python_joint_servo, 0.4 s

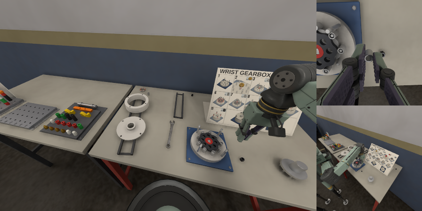R joints 102 108 -71 115 114 -100 20, 536 -263 117, 0 -1 -100, -4 -100 1, 11. Torso joints 611. Base. Head 12 42. Camera 238 17 488, 73 15 -67, 21 -98 0
arm.servo_j([1.773, 1.881, -1.232, 2.001, 1.985, -1.737, 0.351])
arm.gripper.move(0.011)
torso.move(0.611)
base.move(0.000, 0.000, 0.000)
head.move(0.210, 0.735)

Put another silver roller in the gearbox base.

arm.servo_j([1.645, 1.946, -1.188, 2.162, 2.095, -1.651, 0.606])
arm.gripper.move(0.000)
head.move(0.212, 0.735)
